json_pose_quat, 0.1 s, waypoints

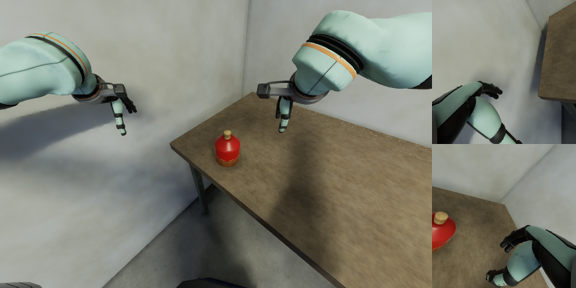R 529 -73 208, 2 -1 -100, 100 -3 2, 45, tips 13 11 104, 18 68 105, 4 68 105. L 481 352 201, 0 0 -100, -93 -38 0, 81, tips 13 17 100, 18 -95 101, 3 -96 102. Base. Head 12 32. Camera 192 19 436, 69 18 -70, 20 -98 -4
{"right": {"position": [0.529, -0.073, 0.208], "rotation": [0.011, 0.719, 0.695, 0.004], "gripper": 0.045, "thumb": [0.013, 0.011, 0.104], "index": [0.018, 0.068, 0.105], "middle": [0.004, 0.068, 0.105]}, "left": {"position": [0.481, 0.352, 0.201], "rotation": [0.000, -0.830, 0.557, 0.000], "gripper": 0.081, "thumb": [0.013, 0.017, 0.100], "index": [0.018, -0.095, 0.101], "middle": [0.003, -0.096, 0.102]}, "base": [0.000, 0.000, 0.000], "head": [0.210, 0.563]}

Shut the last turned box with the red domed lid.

{"right": {"position": [0.527, -0.085, 0.212], "rotation": [0.011, 0.720, 0.694, 0.000], "gripper": 0.046, "thumb": [0.013, 0.010, 0.104], "index": [0.017, 0.069, 0.105], "middle": [0.004, 0.069, 0.105]}, "left": {"position": [0.481, 0.353, 0.200], "rotation": [0.001, -0.828, 0.561, -0.001], "index": [0.018, -0.096, 0.100], "middle": [0.003, -0.095, 0.103]}, "head": [0.223, 0.573]}
